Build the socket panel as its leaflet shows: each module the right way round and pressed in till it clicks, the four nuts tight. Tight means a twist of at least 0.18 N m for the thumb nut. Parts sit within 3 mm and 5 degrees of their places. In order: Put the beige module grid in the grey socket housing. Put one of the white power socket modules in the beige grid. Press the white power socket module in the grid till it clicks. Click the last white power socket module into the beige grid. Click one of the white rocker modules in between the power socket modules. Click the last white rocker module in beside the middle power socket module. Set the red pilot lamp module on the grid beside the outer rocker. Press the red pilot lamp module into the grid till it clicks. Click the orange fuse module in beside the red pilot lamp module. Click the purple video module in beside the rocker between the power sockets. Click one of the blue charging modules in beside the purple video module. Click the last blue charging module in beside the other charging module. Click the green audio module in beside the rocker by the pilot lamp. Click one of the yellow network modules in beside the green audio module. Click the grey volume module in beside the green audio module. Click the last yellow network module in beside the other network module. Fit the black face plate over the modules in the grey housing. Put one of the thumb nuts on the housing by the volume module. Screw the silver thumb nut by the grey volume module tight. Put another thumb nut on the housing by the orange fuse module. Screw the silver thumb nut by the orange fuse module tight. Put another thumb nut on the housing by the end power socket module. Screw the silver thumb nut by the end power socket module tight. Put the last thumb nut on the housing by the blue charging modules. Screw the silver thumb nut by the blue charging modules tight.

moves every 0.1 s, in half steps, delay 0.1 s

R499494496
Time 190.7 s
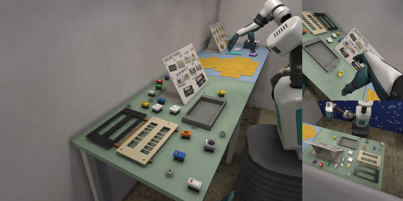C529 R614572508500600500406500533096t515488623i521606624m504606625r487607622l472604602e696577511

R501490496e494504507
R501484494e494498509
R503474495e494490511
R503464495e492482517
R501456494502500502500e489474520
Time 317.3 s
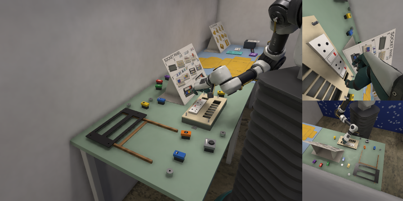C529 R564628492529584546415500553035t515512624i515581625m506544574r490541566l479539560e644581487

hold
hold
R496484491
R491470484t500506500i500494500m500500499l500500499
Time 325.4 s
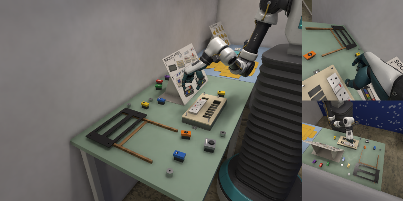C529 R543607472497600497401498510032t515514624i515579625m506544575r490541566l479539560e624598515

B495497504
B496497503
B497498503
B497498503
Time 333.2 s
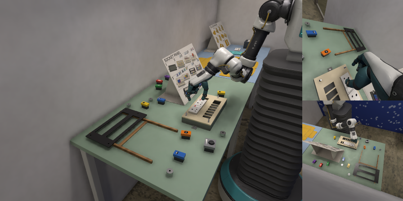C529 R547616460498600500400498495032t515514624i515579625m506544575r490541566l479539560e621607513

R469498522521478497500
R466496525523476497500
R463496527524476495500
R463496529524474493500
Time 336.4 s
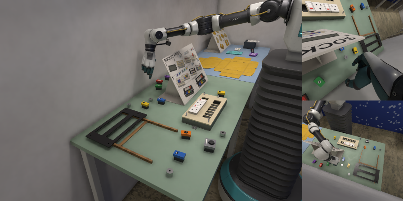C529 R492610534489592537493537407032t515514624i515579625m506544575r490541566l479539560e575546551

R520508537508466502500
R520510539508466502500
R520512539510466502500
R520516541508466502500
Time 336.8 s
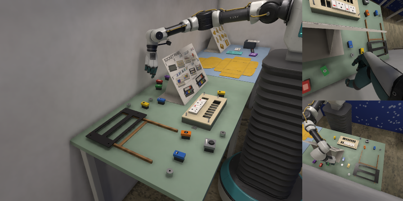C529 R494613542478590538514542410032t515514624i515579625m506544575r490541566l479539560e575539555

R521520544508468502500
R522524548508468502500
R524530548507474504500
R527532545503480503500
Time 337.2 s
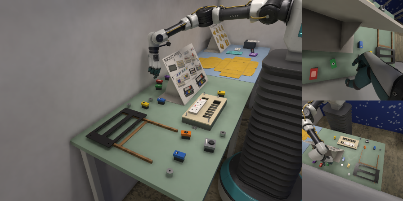C529 R496617550469587537533547418032t515514624i515579625m506544575r490541566l479539560e575534556

R526530541501490504500
R526526532
R523522528497504503500
R522516521498506502500
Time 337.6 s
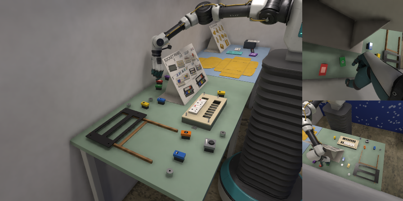C529 R499624559463586536539549422032t515514624i515579625m506544575r490541566l479539560e574530554

R516506512498506502500
hold
hold
R509492498
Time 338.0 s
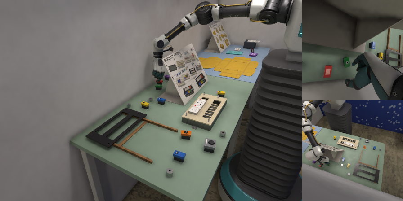C529 R501628562464586535536548420032t515514624i515579625m506544575r490541566l479539560e574530554

hold
R508494500500502500500
R508496500498504502500
R510498500493510503500
R510498502491514504500
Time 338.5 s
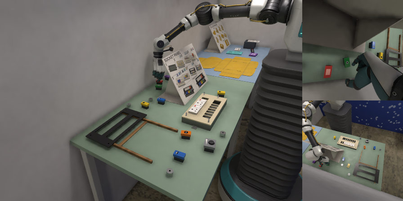C529 R501628562464586535535547419032t515514624i515579625m506544575r490541566l479539560e574531555

R510498502489516504500
R507500504487518503500
R509500504487518503500
R509502504487520503500
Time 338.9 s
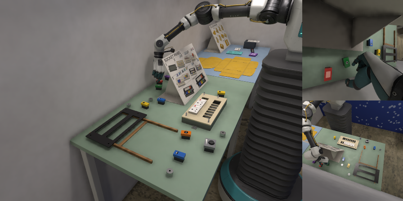C529 R501629562465588533525542413032t515514624i515579625m506544575r490541566l479539560e574530555

R509500504489518504500
R510500502487520503500
R509498506489518504500
R511500506487518503500
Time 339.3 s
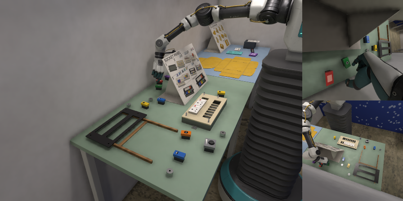C529 R502631564468590529513535407032t515514624i515579625m506544575r490541566l479539560e575532556

R510500508487518503500
R510500508487520501500
R510498510487520501500
R512498511487520501500
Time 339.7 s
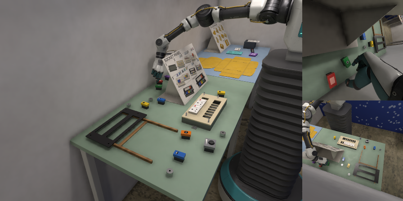C529 R502632566469592526500527404032t515514624i515579625m506544575r490541566l479539560e576534557

R512498513487518501500
R513500515488518499500
R513500517486518499500
R513500517488518499500
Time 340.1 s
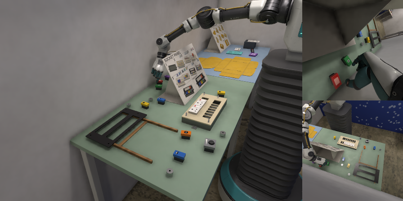C529 R503633568472594521488518403032t515514624i515579625m506544575r490541566l479539560e578537559

R515502518488520499500
R515502518488520497500
R513500517488518497500
R513498515488518497500
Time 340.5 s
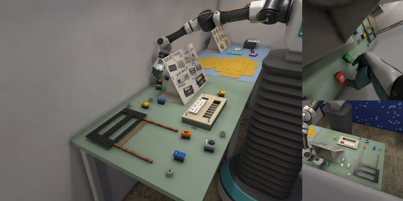C529 R505635573476596516475510404032t515514624i515579625m506544575r490541566l479539560e580542560

R512496513490516498500
R512496509492514498500
R511496505494512499500
R512498503494510499500
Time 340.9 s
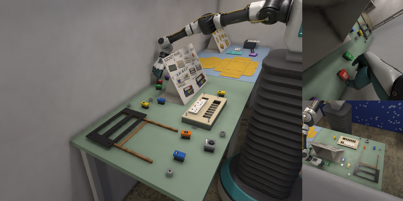C529 R506636576479597512465504406032t515514624i515579625m506544575r490541566l479539560e581546560

R510496500
hold
hold
hold
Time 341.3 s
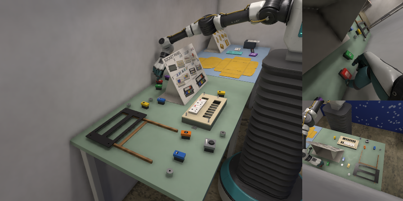C529 R507636577480597510461501408032t515514624i515579625m506544575r490541566l479539560e582547560

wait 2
R507498497502500498500
R508506502505500497500
R507510504507500497500
R508512500507500497500
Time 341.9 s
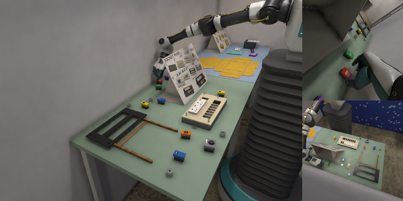C529 R507637578481597511461503408032t515514624i515579625m506544575r490541566l479539560e582549560

R507508497
R507508495504500499500
R507506495504500499500e488524471
R508504493504498499500e485520466
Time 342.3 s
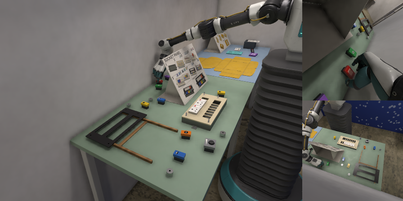C529 R507640579482597514461506408032t515514624i515579625m506544575r490541566l479539560e581553557

R508502492502500498500
hold
hold
R508492493
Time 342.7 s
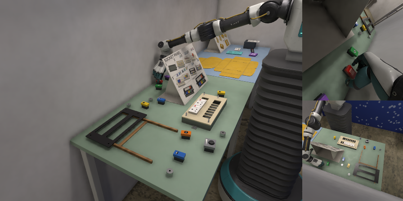C529 R507642579483597516461508408032t515514624i515579625m506544575r490541566l479539560e579555552

hold
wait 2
R506494491e505500507
R507494487
hold
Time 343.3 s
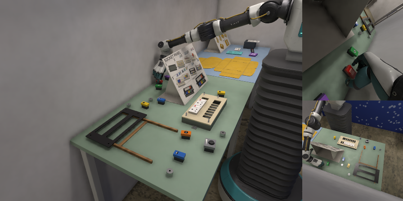C529 R507642579483597516461508408032t515514624i515579625m506544575r490541566l479539560e579555553

hold
hold
hold
hold
hold
